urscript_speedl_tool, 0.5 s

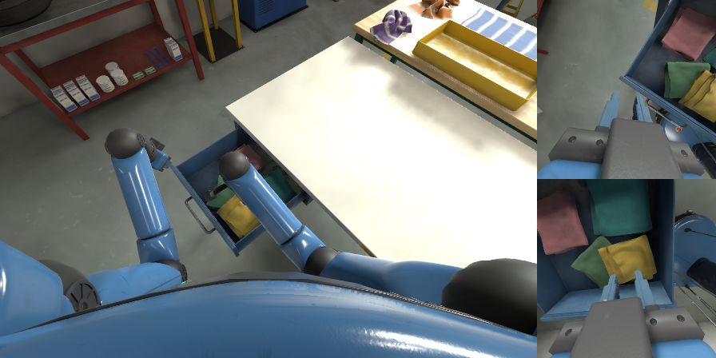R -82 732 328, 1 100 10, 64 7 -77, 30. L -336 653 416, -6 92 39, 86 25 -45, 28. Base. Head 0 62. Camera 1544, 0 88 47, 100 0 0

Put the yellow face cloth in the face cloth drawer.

speedl(in_tool([-0.041, -0.015, 0.077, -0.05, -0.13, -0.04]), a=5) # right
rq_move(216) # right
speedl(in_tool([0.000, 0.000, 0.000, 0.00, 0.00, 0.00]), a=5) # left
rq_move(180) # left
set_base([0.000, 0.000, 0.000])
set_head([0.00, 0.00])
